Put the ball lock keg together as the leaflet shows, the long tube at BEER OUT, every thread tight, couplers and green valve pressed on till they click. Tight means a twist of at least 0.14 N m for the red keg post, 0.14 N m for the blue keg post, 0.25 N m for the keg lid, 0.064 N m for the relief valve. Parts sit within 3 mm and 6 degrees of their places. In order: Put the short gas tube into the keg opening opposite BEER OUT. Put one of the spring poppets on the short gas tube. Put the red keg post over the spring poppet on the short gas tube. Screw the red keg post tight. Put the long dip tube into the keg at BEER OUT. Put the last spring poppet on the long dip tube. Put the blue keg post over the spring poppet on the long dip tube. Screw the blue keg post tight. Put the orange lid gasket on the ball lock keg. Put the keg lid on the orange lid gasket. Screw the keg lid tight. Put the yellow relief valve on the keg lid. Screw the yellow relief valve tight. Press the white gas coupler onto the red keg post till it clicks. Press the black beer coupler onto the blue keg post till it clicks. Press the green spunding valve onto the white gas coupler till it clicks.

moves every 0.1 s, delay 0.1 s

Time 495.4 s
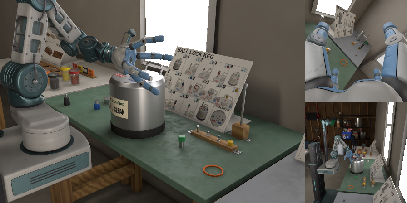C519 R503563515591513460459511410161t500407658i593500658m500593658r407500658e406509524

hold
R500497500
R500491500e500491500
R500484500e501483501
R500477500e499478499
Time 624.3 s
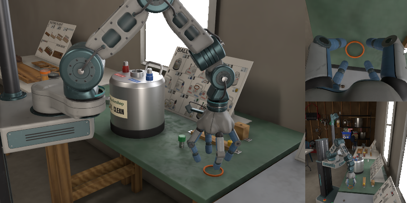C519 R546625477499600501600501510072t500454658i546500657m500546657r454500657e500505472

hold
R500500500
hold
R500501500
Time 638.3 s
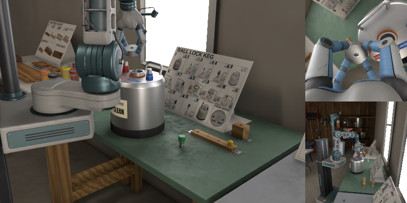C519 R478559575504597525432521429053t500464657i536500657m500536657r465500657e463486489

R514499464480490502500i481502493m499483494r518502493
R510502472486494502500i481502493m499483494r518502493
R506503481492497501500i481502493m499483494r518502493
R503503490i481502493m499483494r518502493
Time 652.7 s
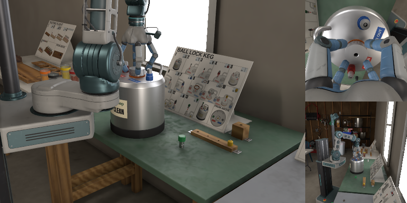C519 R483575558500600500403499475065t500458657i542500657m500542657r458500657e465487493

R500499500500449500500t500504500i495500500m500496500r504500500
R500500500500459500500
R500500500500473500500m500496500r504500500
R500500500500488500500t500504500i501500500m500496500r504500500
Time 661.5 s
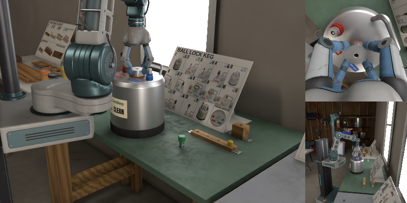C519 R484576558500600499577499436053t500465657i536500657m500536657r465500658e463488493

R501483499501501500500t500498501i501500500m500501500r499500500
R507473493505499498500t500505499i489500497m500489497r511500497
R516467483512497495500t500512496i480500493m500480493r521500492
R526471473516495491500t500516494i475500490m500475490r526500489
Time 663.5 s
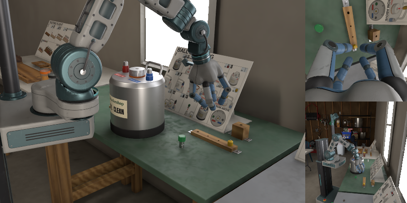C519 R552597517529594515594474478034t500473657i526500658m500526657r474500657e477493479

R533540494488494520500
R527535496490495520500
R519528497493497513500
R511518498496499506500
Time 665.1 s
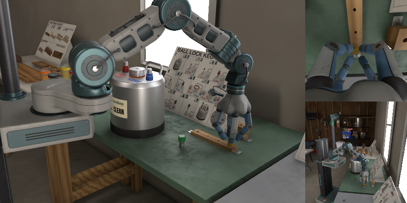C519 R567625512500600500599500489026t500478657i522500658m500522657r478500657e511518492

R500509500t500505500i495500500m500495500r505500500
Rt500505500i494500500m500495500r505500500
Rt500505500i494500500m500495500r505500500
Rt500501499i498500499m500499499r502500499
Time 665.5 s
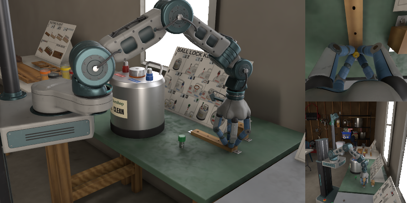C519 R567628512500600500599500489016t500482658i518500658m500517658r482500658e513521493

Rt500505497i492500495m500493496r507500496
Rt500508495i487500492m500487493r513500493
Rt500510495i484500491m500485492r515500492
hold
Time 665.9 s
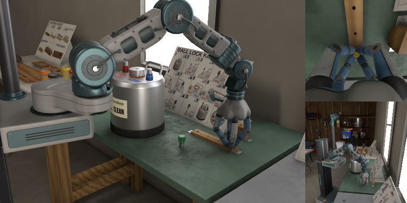C519 R567629512500600500599500489014t500483657i516500657m500516657r483500657e512521493

hold
R499494500
R498484501500498499500
R492473505502494494500
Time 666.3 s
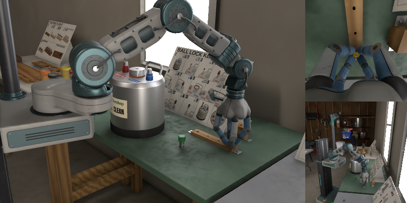C519 R567627512500600500599500489014t500484657i516500657m500516657r484500657e512520492

R483463510504489487500
R475458514506484480500
R471457516507481476500e437460478
R470459518505478481500e444469480
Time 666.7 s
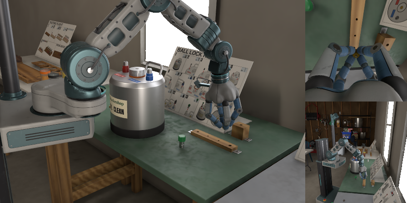C519 R560611517522597509597477507014t500484657i516500657m500516657r484500657e497506488

R470459519500477489500e455476486
R471461521495475495500
R469463520493473497500
R467464520493472498500
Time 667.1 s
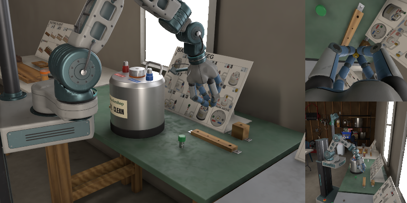C519 R547594525533593518584463540014t500484657i516500657m500516657r484500657e477495481

R466465521493472498500
R465466522493471498500
R464468523493471498500
R462470523493471498500
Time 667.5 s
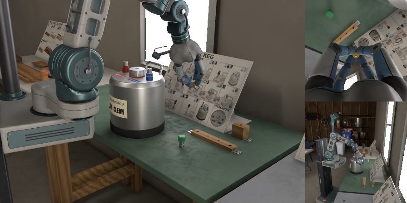C519 R532579534529593522558465574014t500484657i516500657m500516657r484500657e465489477

R461472523493471498500
R459475523494472498500
R458478523495473499500
R456482524494474501500
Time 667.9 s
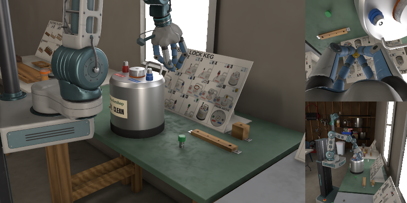C519 R515567543524594525521470593014t500484657i516500657m500516657r484500657e457486473

R455486525491476505500
R456491525486479509500
R458496524481481511500
R463501521482485510500
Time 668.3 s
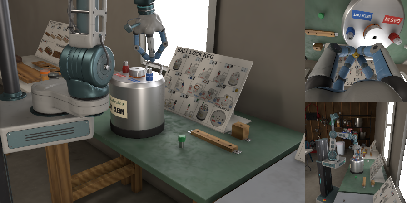C519 R498562552512598519493482598014t500484657i516500657m500516657r484500657e458486476

R471505515487490507500
R480505509493494504500
R489504505497497502500
R495502502
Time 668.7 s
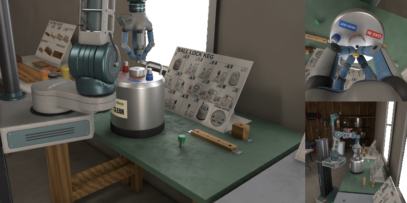C519 R484564558500600500477500597014t500484657i516500657m500516657r484500657e463487489

hold
hold
hold
hold
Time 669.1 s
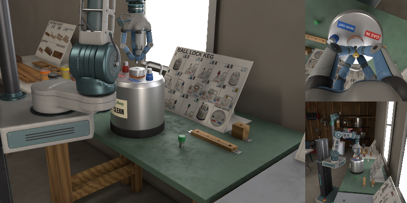C519 R483564558500600500477500597014t500484657i516500657m500516657r484500657e463487490

R500502500
R501504500
R501505500
R501506500
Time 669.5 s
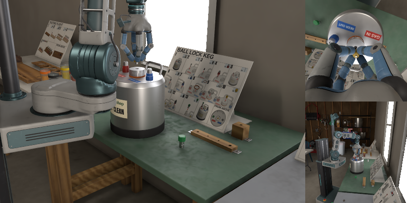C519 R484565558500600500477500597014t500484657i516500657m500516657r484500657e463487490

R500506500
R500505500
R501505501t500508496i486500493r515500492
R501506501
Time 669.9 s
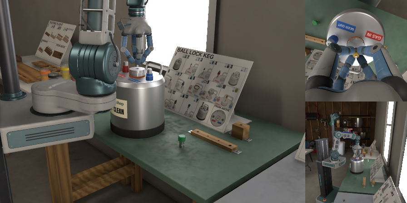C519 R484567558500600500477500597014t500484657i516500657m500516657r484500657e464487491

R501506500
R500505499
R500505499
R500504500
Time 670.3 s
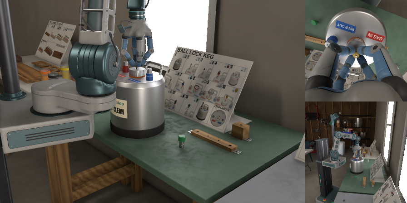C519 R484570558500600500477500597013t500484657i516500657m500516657r484500657e464487491

hold
hold
R501501501500513500500
R501502501500528499500
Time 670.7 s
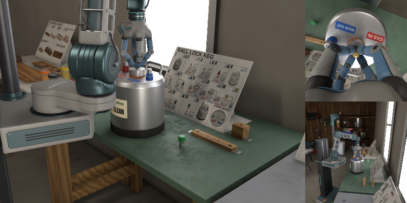C519 R484570558500600500477500597013t500484657i516500657m500516657r484500657e464487491

R501502502500542499500
R501501502500552500500e497504501
R501501502500556500500
R501502502501557500500
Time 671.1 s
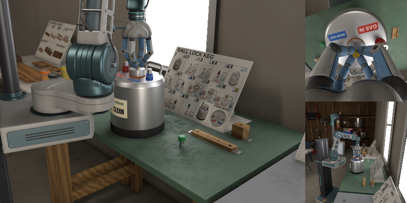C519 R484571558500600499542500591014t500484657i516500657m500516657r484500657e463488491

R501502502501556500500
R501501502501556500500
R502501502500557500500
R502502502500557500500
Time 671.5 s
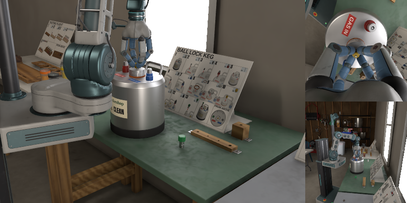C519 R484571558500600500595500531013t500483657i516500657m500516657r484500657e463488491

R502501502501556500500
R502501502501556500500
R502501502500556500500e497504501
R502501501500557500500
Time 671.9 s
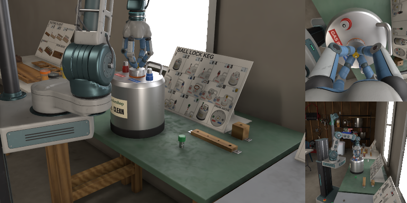C519 R484571558500600500587500451013t500484657i516500657m500516657r483500657e463488491

R502501501501557499500
R502502501500555499500t500506497i489500495m500490495r512500494
R502501501500546500500t500502499i496500498m500496498r504500498
R502501501500534500500t500499500i501500500m500501500r499500500
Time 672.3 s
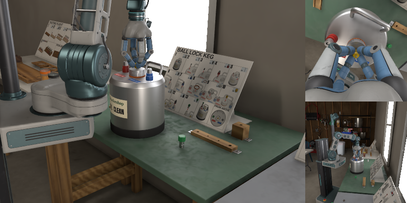C519 R484571558500600499525500403014t500484657i516500657m500516657r483500657e462489492

Rt500496500i503500500m500503500r497500500
R501501501501498500500t500495500i505500500m500505500r495500500
R500501501501479500500t500494501i507500500m500506500r495500500
R500500500500465500500m500505500r495500500
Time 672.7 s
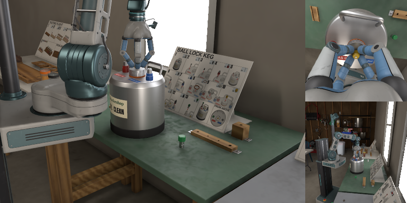C519 R484571558500600500511500401022t500479657i519500657m500520657r479500657e462489492

R500500500500454500500m500503500r498500500
R500500500500446500500t500499500
R500500500500443500500
R500500500500443500500e499501500
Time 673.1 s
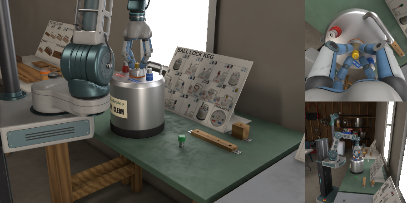C519 R484571558500600500565500424029t500476658i524500657m500524657r476500657e462489491

R500500500500443500500
R500500499500442500500
R500500500500442500500
R500500500500443500500
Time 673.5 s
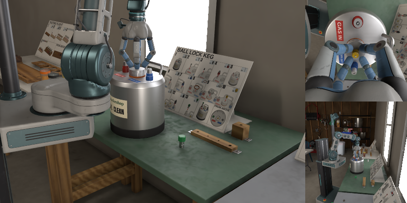C519 R484571558500600500599500510029t500476657i524500657m500524657r476500657e463488491

R500499500500443500500
R500500500500443500500
R500501501500443500500
R500500500500443500500
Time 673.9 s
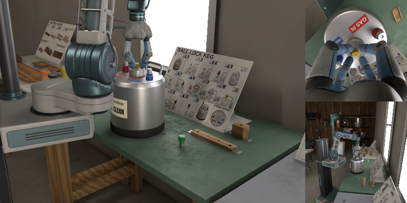C519 R484571558500600500558500581029t500476657i524500657m500524657r476500657e463488491

R500500500500443500500
R500500500500442499500
R500500500500442499500
R500499500500443500500e499502501
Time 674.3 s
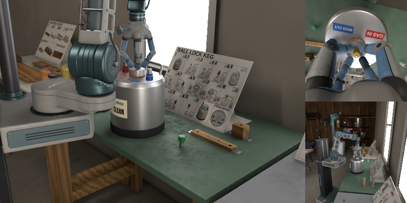C519 R484571558500600501477499597029t500476657i524500657m500524657r476500657e464487491

R500500500499443500500
R499500499500443500500
R500500500500443500500
R500500500500443499500
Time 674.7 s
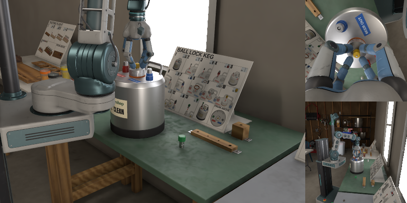C519 R484571558499600500412499548029t500476657i524500657m500524657r476500657e464487492

R500500500500442499500
R500500500500442500500
R500500501500443500500
R500500500500445500500t500505500i495500500m500496500r505500500
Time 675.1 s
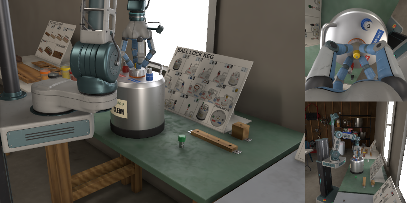C519 R484571558500600500406500465029t500476657i524500657m500524657r476500657e464486492

R500500500500454500500
R500500500500466500500t500505500m500496500r505500500
R500500500500481500500t500505500i495500500m500496500r505500500
Rt500505500i495500500m500496500r505500500
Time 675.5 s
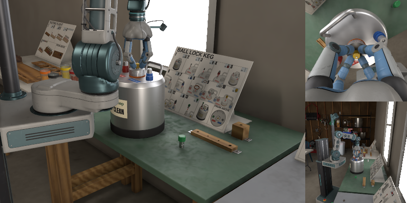C519 R484571558500600500443500418021t500481658i520500657m500521657r481500657e464486492

Rt500505500i495500500m500496500r505500500
Rt500501500i499500500m500499500r501500500
R500500500500502500500t500504498i494500497m500494497r507500497
R500500500500513500500t500507496i488500494m500488494r513500493
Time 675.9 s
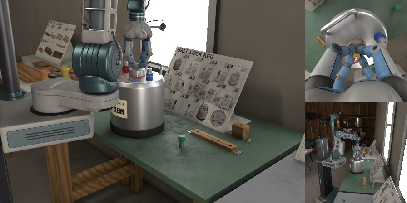C519 R484571558500600500445500417017t500484658i517500658m500520658r482500659e464486492

R500500500500528500500t500510494i484500491m500484491r517500490
R500500500500543500500i485500492m500485492r516500491
R500500500500553500500e498503499
R500499500500558499500
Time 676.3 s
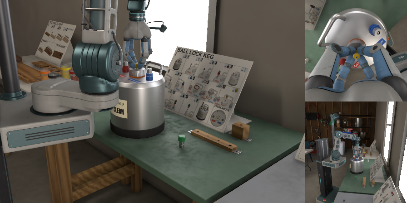C519 R484571558500600500413499451014t500486657i516500657m500518657r484500657e464486492

R500499500500559499500t500508496
R500500501500559500500
R500499501501559500500
R500499502500558500500
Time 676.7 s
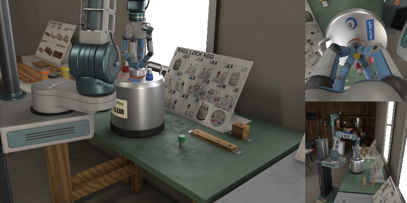C519 R484571558500600500407500536014t500485657i516500657m500518657r484500657e464487491

R500499502500558500500
R501499502500559500500
R501499502501559500500e498503500
R501499502501559500500
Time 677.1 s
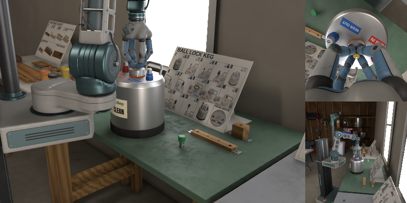C519 R484571558500600499466501594014t500485657i516500657m500518657r484500657e464487491

R501499502501559500500
R502499503500559500500
R502499502500559500500
R502499502501559500500
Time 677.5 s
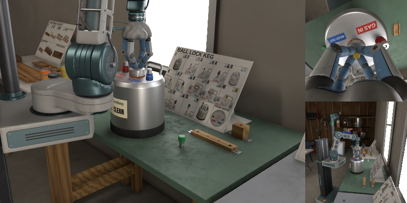C519 R484571558500600499550501586014t500485657i516500657m500518657r484500657e463488491

R503499502501559499500
R503499502500559499500e498503501
R503499502500559500500
R503499501501560500500
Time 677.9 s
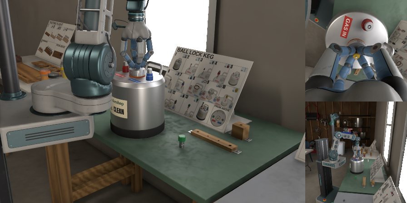C519 R483571558500600499598500518014t500485657i516500657m500518657r484500657e463488492

R503499501501560500500
R503499501501559499500
R503499500500559499500
R502499500500559500500e497504500
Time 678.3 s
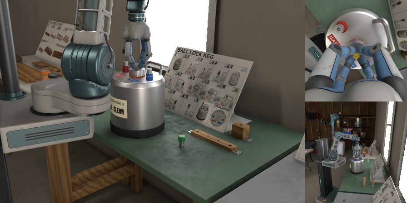C519 R484571558500600500577500436014t500485657i516500657m500518657r483500657e463489492

R502499500500557500500t500507497i489500494m500490495r512500494
R502499500501548499500t500502499i496500498m500496498r504500498
R502499500500535500500t500499500i501500500m500501500r499500500
R501499499500515500500t500496500i503500500m500503500r497500500
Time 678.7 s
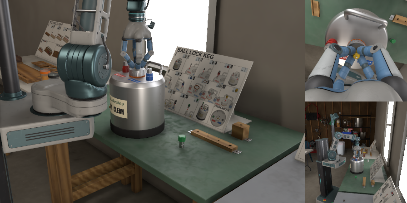C519 R484571558500600500512500401015t500485657i516500657m500519657r483500658e462490492

R501500499500497500500t500495500i505500500m500505500r495500500
R500500500500479500500t500492500i507500500m500507500r494500499
R500500500500465500500t500494500m500503500
R500500500500454500500t500497500r498500500
